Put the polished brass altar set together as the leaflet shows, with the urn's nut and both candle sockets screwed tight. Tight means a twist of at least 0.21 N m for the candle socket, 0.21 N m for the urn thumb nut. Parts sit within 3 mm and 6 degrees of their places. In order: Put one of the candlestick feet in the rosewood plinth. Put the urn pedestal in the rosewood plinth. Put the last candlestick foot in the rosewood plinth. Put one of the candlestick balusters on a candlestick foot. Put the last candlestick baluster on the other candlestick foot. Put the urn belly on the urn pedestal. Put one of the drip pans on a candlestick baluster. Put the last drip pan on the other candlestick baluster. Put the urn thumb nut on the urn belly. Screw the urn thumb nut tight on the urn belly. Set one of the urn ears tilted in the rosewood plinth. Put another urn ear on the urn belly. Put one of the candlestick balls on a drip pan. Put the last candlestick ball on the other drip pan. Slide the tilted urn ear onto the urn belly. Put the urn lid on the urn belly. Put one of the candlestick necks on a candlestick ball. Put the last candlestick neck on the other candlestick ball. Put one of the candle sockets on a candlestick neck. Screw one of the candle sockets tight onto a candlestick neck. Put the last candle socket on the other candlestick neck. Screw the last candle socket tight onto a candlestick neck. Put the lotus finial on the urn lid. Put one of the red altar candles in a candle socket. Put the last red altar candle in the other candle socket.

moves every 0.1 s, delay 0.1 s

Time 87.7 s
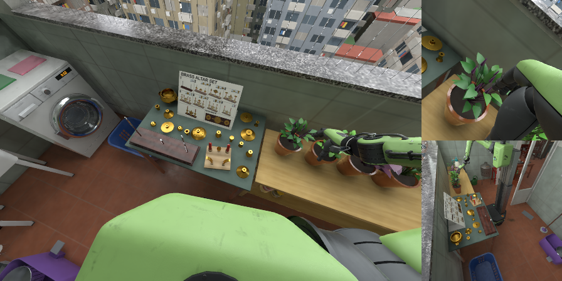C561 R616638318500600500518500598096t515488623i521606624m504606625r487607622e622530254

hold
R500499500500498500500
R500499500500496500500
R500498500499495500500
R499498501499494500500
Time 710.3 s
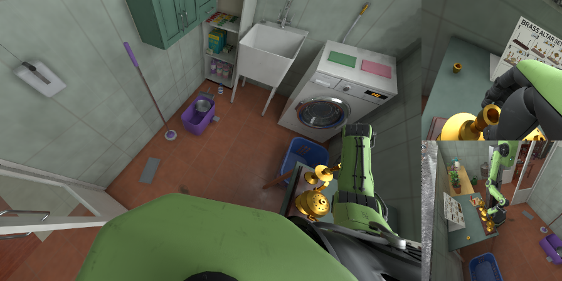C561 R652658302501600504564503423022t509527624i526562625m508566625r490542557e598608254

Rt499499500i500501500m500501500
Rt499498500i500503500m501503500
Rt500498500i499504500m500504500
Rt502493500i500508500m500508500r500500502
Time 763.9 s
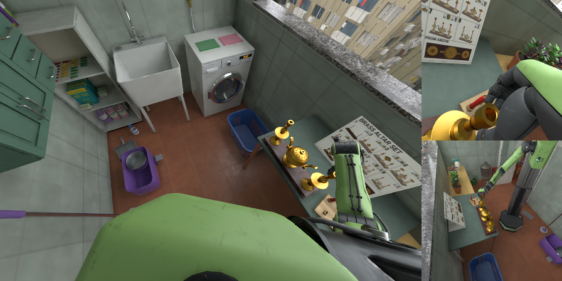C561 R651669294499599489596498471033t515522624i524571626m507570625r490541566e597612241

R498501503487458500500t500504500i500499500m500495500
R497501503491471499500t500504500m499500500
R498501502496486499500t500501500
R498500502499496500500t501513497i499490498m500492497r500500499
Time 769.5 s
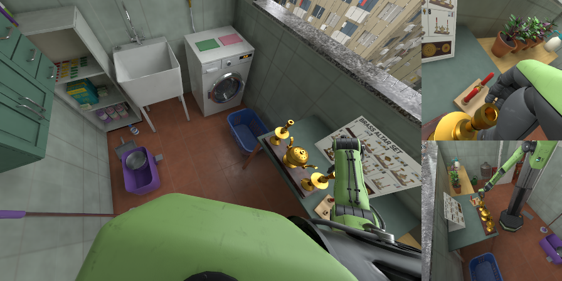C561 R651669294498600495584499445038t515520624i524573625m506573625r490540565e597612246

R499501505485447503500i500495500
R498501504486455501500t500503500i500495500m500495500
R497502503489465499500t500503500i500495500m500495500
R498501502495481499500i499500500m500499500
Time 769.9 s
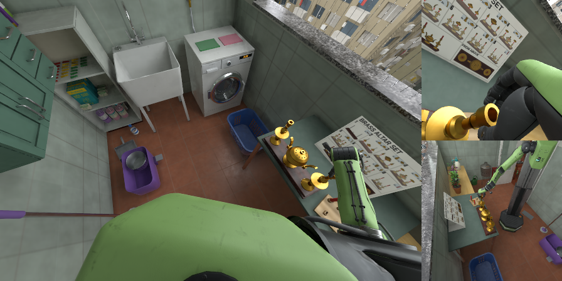C561 R651669294505597476599498513028t515525624i524569626m506568626r490540566e598612234

R498501501499497500500t500499500i499498499m500498499
R499500501503511501500t501515496i499490497m500491496r500500499
R500500500506521501500t503531489i498482495m499483493r500500497
R500500499510530500500t505541481i497476492m499477489
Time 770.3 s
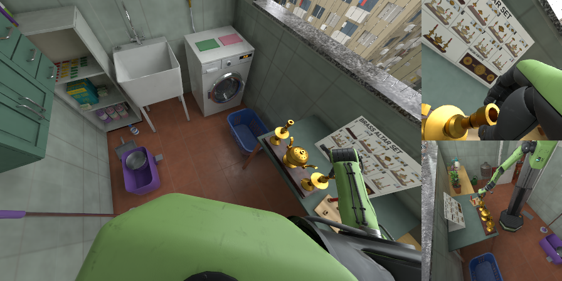C561 R651669295506597476599498514025t515527624i524567625m506567625r490540565e598612232

R500499498511536499500i497478492r500500497
R499499498511540498500t507540481i497478492m500478490r500500497
R499499498511541497500
R499499498509541497500r500501497
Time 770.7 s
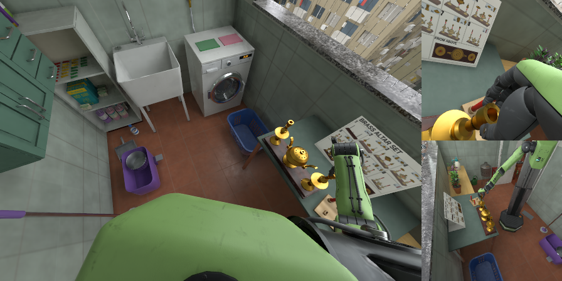C561 R651669295498600491593498463023t514528624i526566625m507566625r490540561e597613239

R499500499506541497500t507540480r500501497
R499500500503541498500
R499500500501540498500t505532487i495484494m498483493
R499500501500535499500t502511497i498494498m499494498r500500501
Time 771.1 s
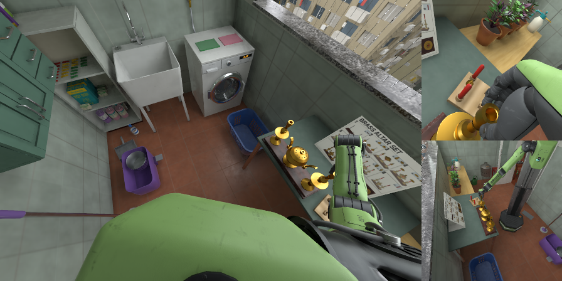C561 R651669294500600500557500418023t514528624i526565625m508566625r490541558e597611251

R498500501499527499500t500499500i500501500m500501500
R498500500499517500500t500498500i501502500m501502500
Rt500497500i501502500m501503500
R499500500500496500500t500496500i500503500m500504500
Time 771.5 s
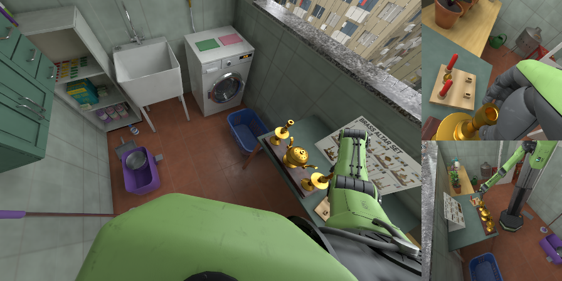C561 R650669294500600499526499404028t514525624i527568626m508568625r490541559e597604264

R500499500501486499500t500493500i499506500m499506500r500499503
R501499498501470500500t501495500i498506499r500499505
R501500499500456501500i497503500m499502500r500499505
R500500500497448503500t501500500i498500500r500500504
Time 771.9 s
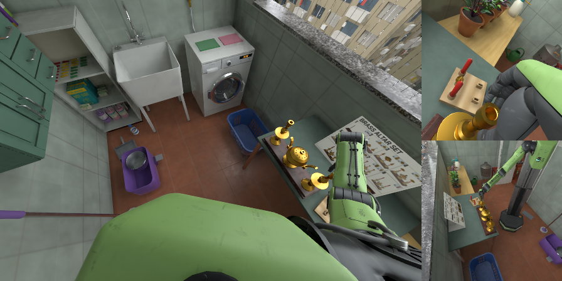C561 R651669294500600499554499416039t515520624i525574625m507574625r490540563e596608257

R500500502493446504500t500503500i499498500m500498500
R500500503489446504500t500505500i500495500m500495500
R499501505486446503500i500495500
R498501504486453501500t500503500i500496500m500495500
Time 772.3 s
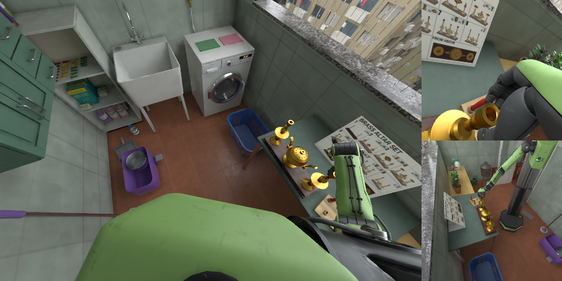C561 R651669294499599487598498478033t515523624i524571625m507571625r490540566e597612239

R498502503488462500500t500503500i500495500m500495500
R498501502493477499500i500499500m499500500
Rt500503501m500501500
Rt500503499i499497499m500497499
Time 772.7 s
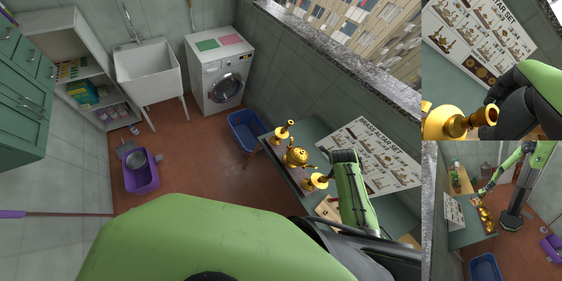C561 R650669295509596474597498525028t515525624i524569626m506569626r490540566e598612231

R499500501500500500500t501519494i498488497m500487496r500500498
Rt504534486i497480494m499480492r500500497
Rt505540482i497477492m499477490
R499500500500502500500r500500497
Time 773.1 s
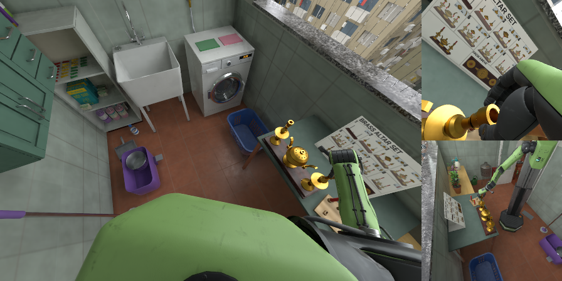C561 R650669295509596474597497525024t515528624i523567625m506567625r490540564e598612231

R499500500501504500500t505540481i498478492r500500497
R500500499503510501500m499478490
R500500499506518501500r500501497
R500500498508528501500
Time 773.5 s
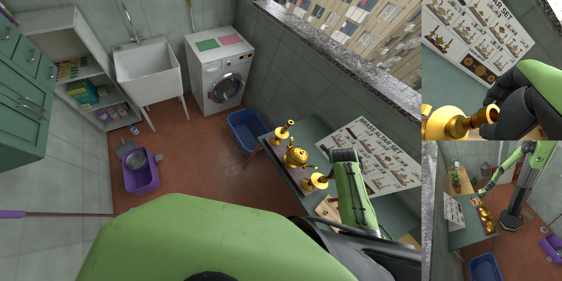C561 R651669295506597477599498515023t515528624i525566625m505567625r490540560e598612232

R501500497510535500500t505535484i496481493m501479491r500501497
R500499497511538499500t505539481i496479492m501478489
R499500497511539497500m500478490r500501498
R499500497509540497500
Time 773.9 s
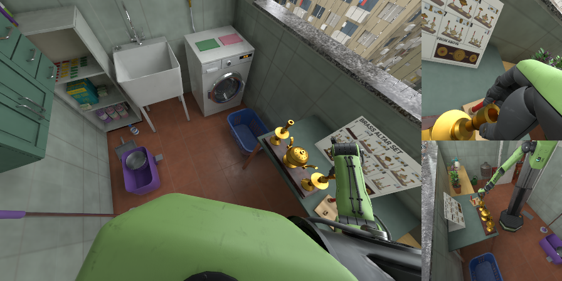C561 R651669295498600490594498466023t515528624i525566625m507567625r490541557e597612239

R498500498507541497500r500501499
R498500498504541498500
R498500499501541498500t504534485i496482494m500481493
R498500499500536499500t501515496i498492498m500492498
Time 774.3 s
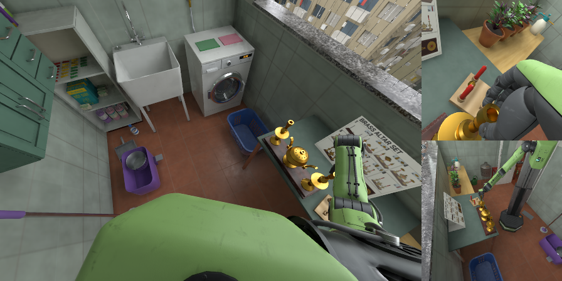C561 R651669294500600500559500420022t516528624i525565625m505566625r490543556e596611250

R497500499499529499500t500499500i500501500m500501500
R497500499499519500500t499498500i500501500m500502500
R498500499499510500500t499497500i500502500m500503500
R499500500500498500500t499497500i500503500m500504500
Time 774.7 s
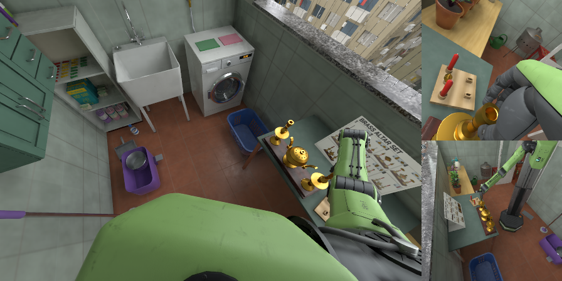C561 R650669294500600499527499404027t516526624i526568626m505568625r490543556e597605264

R500500500501488500500t499493500i499506500m500505501r500499504
R501499499501473500500t500495500i498506499m500503500r500498506
R501499499501459501500t500497500i498503500m501502500r501497507
R500500499498449502500i499500500r500499505
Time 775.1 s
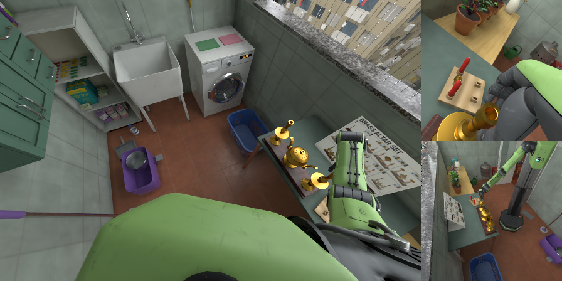C561 R651669294500600500550500414038t515520624i524574625m505573625r490541561e596608258

R500500501494446504500t500501500i499500500m501500500r500500505
R500500503489445504500t500505500i500495500m500496500
R499501505486446504500i500495500r500500502
R498502505486451502500t500504500m500495500
